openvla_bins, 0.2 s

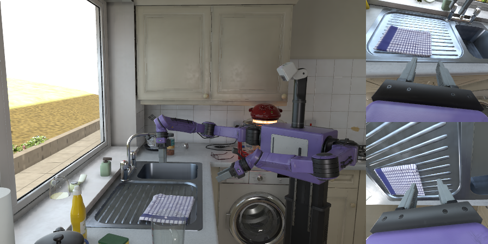R -110 211 1668, 3 99 -11, 16 10 98, 50. L 182 269 1489, -84 47 28, 23 -15 96, 50. Camera 634, 0 -99 -15

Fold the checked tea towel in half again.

done
